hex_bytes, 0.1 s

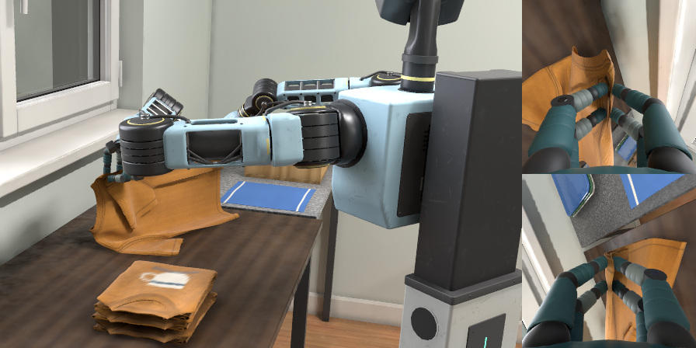R -89 425 1872, -52 76 40, 60 66 -46, 0, tips 19 -7 131, 19 9 131, -19 9 131, -19 -7 131. L -306 424 1588, -51 76 40, -60 -65 46, 1, tips 17 9 131, 19 -8 130, -19 -10 128, -19 7 128. Base. Camera 602, 1 25 97, 100 -6 0

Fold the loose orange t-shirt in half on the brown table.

800849807800800800FFF8008008008008008008008008008008008007F87BE80D800800800FFF800800800800800800800800800800800800800800800
